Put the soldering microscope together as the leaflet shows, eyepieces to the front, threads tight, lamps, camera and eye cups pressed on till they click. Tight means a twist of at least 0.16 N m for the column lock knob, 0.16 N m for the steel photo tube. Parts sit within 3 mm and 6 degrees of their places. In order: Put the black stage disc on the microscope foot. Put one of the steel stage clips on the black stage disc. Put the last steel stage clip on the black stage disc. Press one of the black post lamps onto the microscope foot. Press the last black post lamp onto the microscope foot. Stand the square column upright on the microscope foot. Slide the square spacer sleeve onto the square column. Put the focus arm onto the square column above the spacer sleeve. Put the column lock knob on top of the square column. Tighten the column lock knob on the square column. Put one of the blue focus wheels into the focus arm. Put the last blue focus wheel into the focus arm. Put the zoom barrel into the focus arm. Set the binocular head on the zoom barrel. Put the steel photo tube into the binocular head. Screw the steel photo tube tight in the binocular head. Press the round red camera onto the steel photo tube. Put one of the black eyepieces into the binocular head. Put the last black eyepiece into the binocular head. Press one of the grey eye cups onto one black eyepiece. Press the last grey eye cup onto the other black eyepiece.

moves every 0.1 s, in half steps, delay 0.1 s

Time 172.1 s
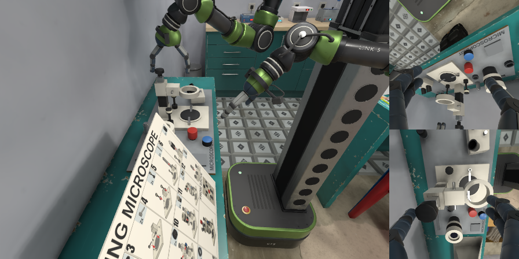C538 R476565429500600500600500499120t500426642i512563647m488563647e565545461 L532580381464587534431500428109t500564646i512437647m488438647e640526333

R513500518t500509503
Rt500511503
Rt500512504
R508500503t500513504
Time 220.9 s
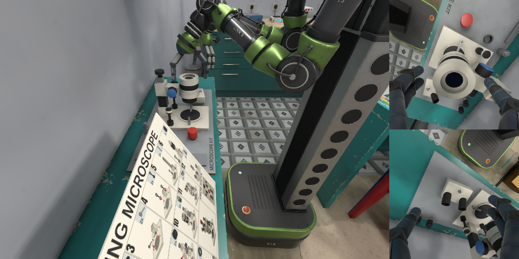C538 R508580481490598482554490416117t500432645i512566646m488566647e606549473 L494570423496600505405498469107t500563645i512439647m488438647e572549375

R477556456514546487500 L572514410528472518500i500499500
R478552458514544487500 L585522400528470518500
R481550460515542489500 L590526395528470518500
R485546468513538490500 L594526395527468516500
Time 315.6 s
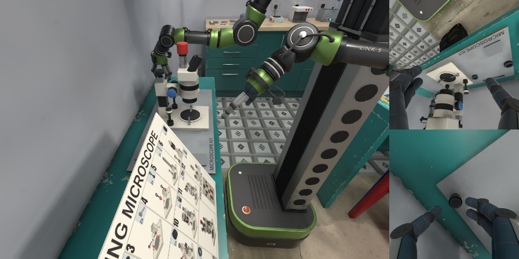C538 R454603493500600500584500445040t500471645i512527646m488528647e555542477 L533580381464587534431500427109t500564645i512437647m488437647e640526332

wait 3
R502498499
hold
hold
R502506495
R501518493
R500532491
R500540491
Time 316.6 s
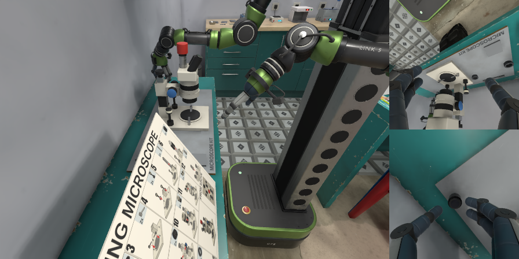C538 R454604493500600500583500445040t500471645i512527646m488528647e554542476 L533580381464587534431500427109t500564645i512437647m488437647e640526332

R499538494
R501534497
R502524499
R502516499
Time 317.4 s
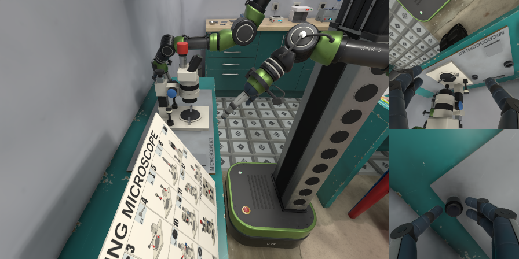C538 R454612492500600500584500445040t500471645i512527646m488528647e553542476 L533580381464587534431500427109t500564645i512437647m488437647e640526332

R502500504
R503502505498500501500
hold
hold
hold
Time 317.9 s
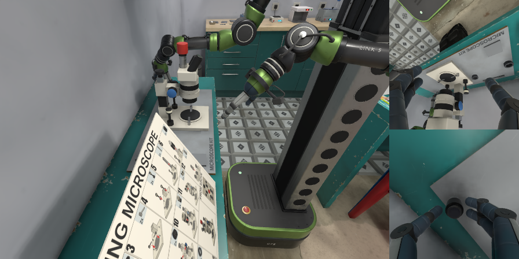C538 R454613492500600500584500445040t500471645i512527646m488528647e553542476 L532580381464587534431500427109t500564645i512437647m488437647e640526332

hold
Rt500508500i500492500m500492500
Rt500512500i500488500m500488500
Rt500512500i500488500m500488500
Rt500503500i500499500m500499500
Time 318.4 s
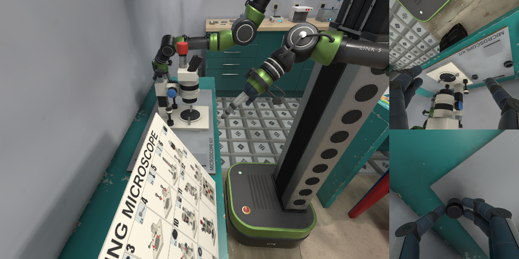C538 R454613492500600500584500445024t500479646i512520647m488520647e553542476 L532580381464587534431500427109t500564645i512437647m488437647e640526332

Rt500507497i500495498m500497498
Rt500515493i500488495m500491496
Rt500520490i500483493m500485494
Rt500518492
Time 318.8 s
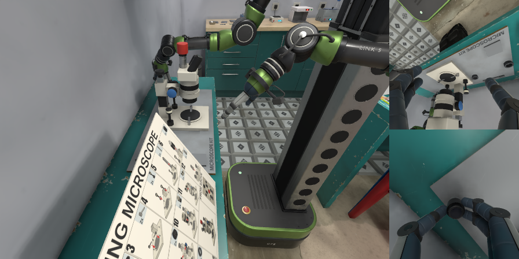C538 R454613492500600500584500445021t500482645i512520647m488519646e553542476 L532580381464587534431500427109t500564645i512437647m488437647e640526332

R500492500t500518492i500481493m500484494
R500480500t500512496i500485495m500489497
R503460496501500502500
R508436489502504504500i500486495
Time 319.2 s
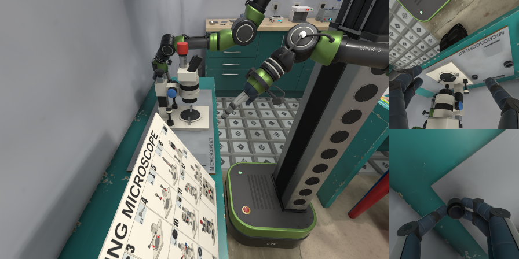C538 R453611492500600500584500445021t500482644i512520647m488519646e553542476 L532580381464587534431500427109t500564645i512437647m488437647e640526332

R521414474502506508500
R535398457502510514500
R550392443503510516500t500514495i500485495m500489496
R559390432502512519500t500516494i500484495m500487496
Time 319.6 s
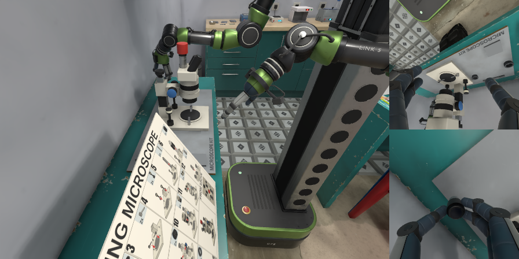C538 R456598488495600501581505442021t500482645i512520646m488518646e559544475 L532580381464587534431500427109t500564645i512437647m488437647e640526332

R565394427502512519500t500518493i500482494m500486495
R568398425501512520500t500519492i500481493m500485494
R572402424500512518500
R576402422500512518500
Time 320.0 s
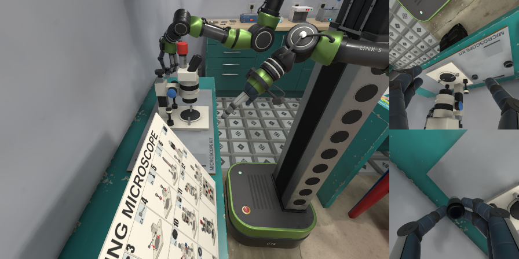C538 R466582476484599503577515437020t500482644i512520647m488518646e571548472 L533580381464587534431500427109t500564645i512437647m488437647e640526332

R578402421498510519500
R578402423498510519500
R578404423498510519500
R579404425498510519500
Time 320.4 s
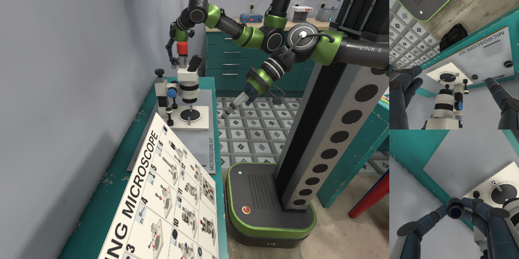C538 R477566464473596504571522433020t500482644i512520647m488518646e581550471 L533580381464587534431500427109t500564645i512437647m488437647e640526332

R580406422497508521500
R582408421497508521500
R584414420495508522500
R584424420494508520500
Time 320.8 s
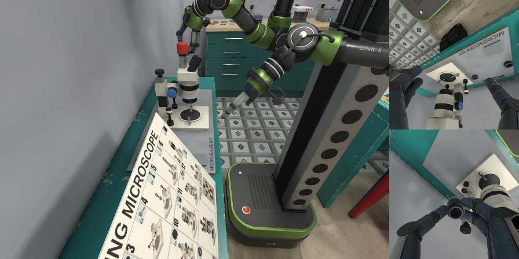C538 R490551452462593504564530430020t500482644i512520647m488518646e587550471 L533580381464587534431500427109t500564645i512437647m488437647e640526332

R581442424493506519500
R575460429493506517500
R563482437493504514500
R550498447496504511500
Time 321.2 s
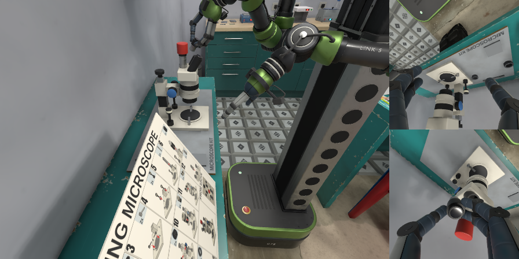C538 R502542440453588503558534426020t500482644i512520647m488518646e590550471 L533580380464587534431500427109t500564645i512437647m488437647e640526332

R537508460497502508500
R525512473t500516494i500483494m500488496
R515510484t500512496i500486495m500491497
hold
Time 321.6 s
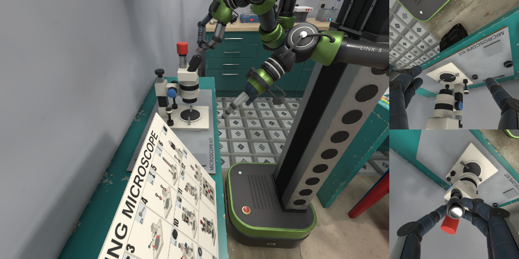C538 R507543433449586502556535425020t500482645i512520647m488518646e592550472 L533580380464587534431500427109t500564645i512437647m488437647e640526332

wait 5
R501500502
hold
hold
R497504504499500498500
R495508503496498497500
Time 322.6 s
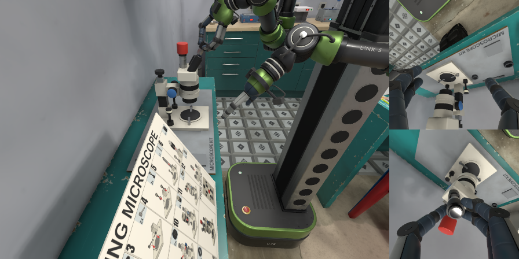C538 R508544433449586502556535425021t500481645i512520647m488518646e592550473 L533580380464587534431500427109t500564645i512437647m488437647e640526332

R493510503496498495500
R491512504496498495500
R491512504
R491514504
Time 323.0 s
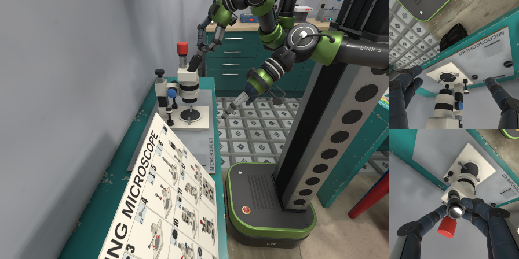C538 R507545433451587500557533425021t500481645i512520647m488518646e592550473 L533580380464587534431500427109t500564645i512437647m488437647e640526332

R490516502
R490520502
R488522503
R488524503
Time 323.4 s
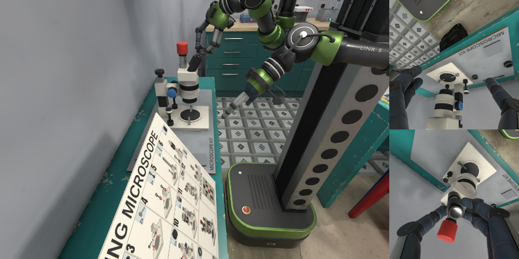C538 R505548433451587500558532425021t500481645i512520647m488518646e593550473 L533580380464587534431500427109t500564645i512437647m488437647e640526332

R488520503
R492514502
hold
R499504503
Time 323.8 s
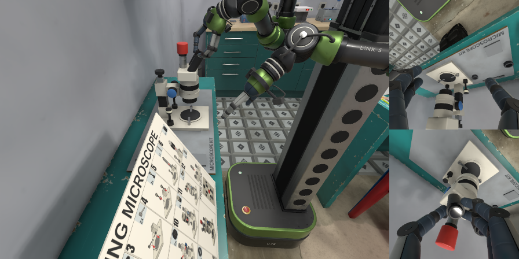C538 R503551434451587500558532425021t500481645i512520647m488518646e593550474 L533580380464587534431500427109t500564645i512437647m488437647e640526332

hold
hold
Rt500515495i500484494m500489497
Rt500517494i500482493m500488496
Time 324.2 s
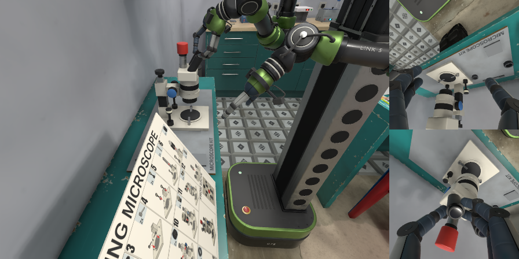C538 R503552434451587500558532425021t500481645i512520646m488518646e593550474 L533580380464587534431500427109t500564645i512437647m488437647e640526332

Rt500519492i500481492m500486495
Rt500511496i500489496m500492497 L496502500t500492500i500507500m500507500
R501500502t500501500i500499500m500499500 L485508496496496497500t500488500i500511500m500511500
Rt500498500i500501500m500502500 L462518489493490494500t500488500i500511500m500511500
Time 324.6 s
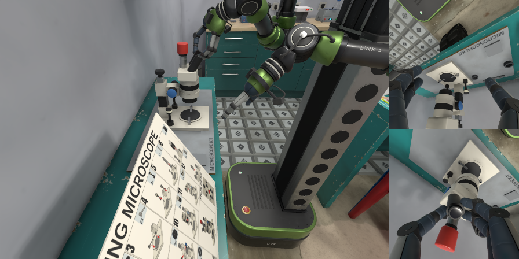C538 R503552434451587500558532425021t500481645i512520646m488518646e593550474 L533580380464587534431500427106t500562645i512438647m488439647e640526332

Rt500497500i500503500m500503500 L434532478489484490500t500488500i500511500m500511500
R501496502t500497500i500504500m500504500 L407544467487478486500t500488500i500511500m500511500
R505488502t500493500i500507500m500507500 L388552460485476483500t500488500i500511500m500511500
R510480502496498497500t500485500i500514500m500515500 L379554456483474479500t500488500i500511500m500511500
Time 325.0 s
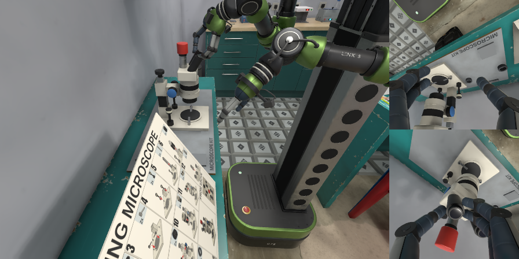C538 R503552434451587500558532425027t500478645i512523646m488521646e593550474 L524584377465590527437499423076t500546645i512453647m488453647e634534343

R514476507495492494500t500478500i500521500m500522500 L376552453483474477500t500495500i500512500m500512500
R514482524492486488500t500474500i500525500m500526500 L374550449483474475500t500495500i500505500m500505500
R510500562491480480500t500473500i500527500m500528500 L375548447485474474500t500497500i500505500m500505500
R508520596488478475500t500480500i500520500m500521500 L377546446484476472500t500493499i500504499m500504499
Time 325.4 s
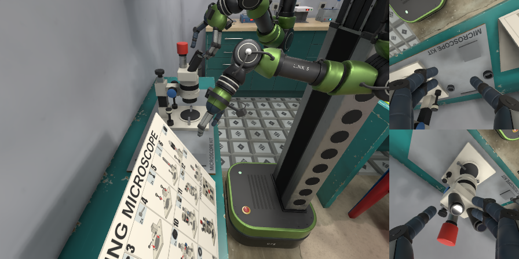C538 R505549435454589496561528426070t500456646i512543647m488542647e593550474 L505593370473595515448499415054t500536646i512465647m488465647e613546357

R508536625488478475500 L380544449485478474500t500498500i500503500m500503500
R512544636487478477500 L388540451487480473500m500501500
R517546638489480481500 L402538456489480477500
R523542637488482484500 L417534460492484479500
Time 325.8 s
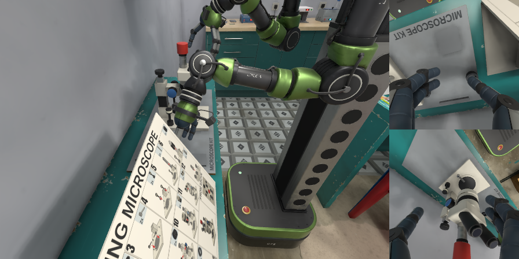C538 R506553452468594485573514433109t500437646i512562647m488563647e603550478 L486601362487599506459500409047t500532645i512468647m488468647e586550363

R529538635490484487500 L433534466494486483500
R532534629491486491500 L450528473496490487500
R535530614493488494500 L467522482496492491500
R533524597495490498500 L480514490497496495500
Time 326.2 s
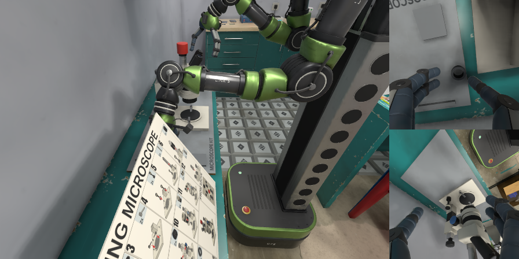C538 R510560473479595477580503440109t500436646i512562647m488563647e612548473 L474607356497600502466501406048t500533646i512468647m488468647e567549365

R531522578496492500500 L490508494
R525518561496494500500
R518512542
R511506528
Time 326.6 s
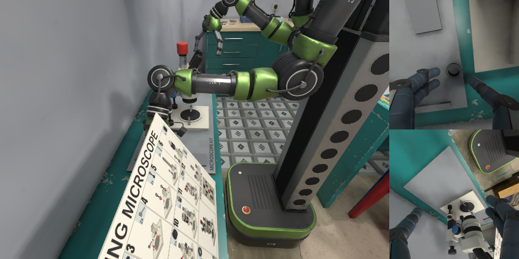C538 R514564486481594472583500444109t500436646i512562647m488563647e614548466 L471609354500600500468500405048t500533646i512468647m488468647e563548365

R507502514500498500500
hold
R503500501
hold
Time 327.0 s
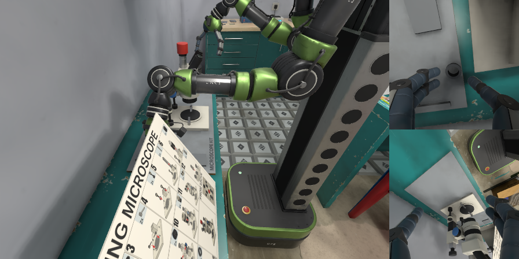C538 R515565490481594471584500445109t500436646i512562647m488563647e613548465 L471609354500600500468500405048t500533646i512468647m488468647e563548365

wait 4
R504498498
hold
hold
hold
L503508501
L501516502499500498500
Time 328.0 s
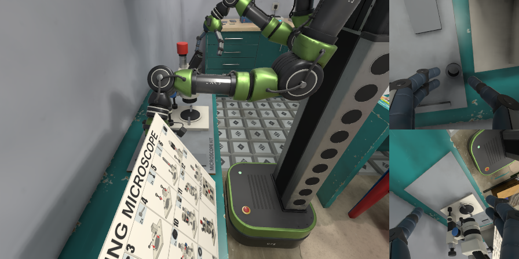C538 R516565490481594471584500445109t500436646i512562647m488563647e613548464 L471609354500600500468500405048t500533646i512468647m488468647e563548365

L501528502
L500534500
L502534499498498501500
L502530499
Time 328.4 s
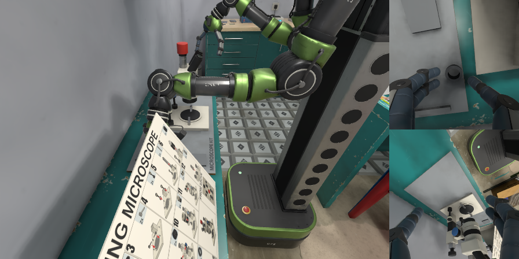C538 R516565490481594471584500445109t500436646i512562647m488563647e613548464 L471613354501600500468500405048t500533646i512468647m488468647e562548365

L503522501
L503516501500500500500
hold
hold
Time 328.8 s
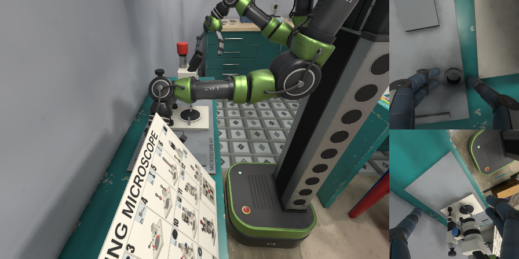C538 R516565490481594471584500445109t500436646i512562647m488563647e613548464 L471617354500600499469500405048t500533646i512468647m488468647e562548365

hold
hold
Lt500496500i500505500m500504500
Lt500488500i500513500m500512500
Lt500488500m500512500
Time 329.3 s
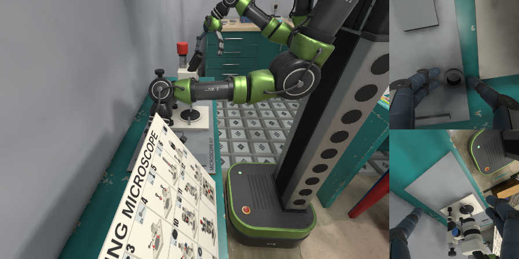C538 R516565490481594471584500445109t500436646i512562647m488563647e613548464 L471618355501600499469500405046t500532646i512469647m488469647e561547365

Lt500488500i500512500m500512500
Lt500497499i500503499m500502499
Lt500493496i500506497m500505497
Lt500488494i500509496m500509496
